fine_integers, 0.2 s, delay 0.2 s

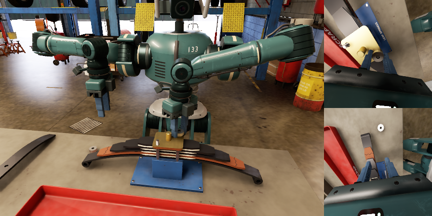R 335 -227 215, 0 0 -100, -100 -2 0, 40. L 352 34 163, 0 0 -100, -74 67 0, 31. Base. Camera 934 64 540, -88 -13 -45, -15 99 0
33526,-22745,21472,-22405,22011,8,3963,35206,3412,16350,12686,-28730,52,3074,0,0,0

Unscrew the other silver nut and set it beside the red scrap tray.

33527,-22770,21462,-22402,22008,11,3963,35204,3412,16350,19558,-24584,57,1788,-14,-17,0
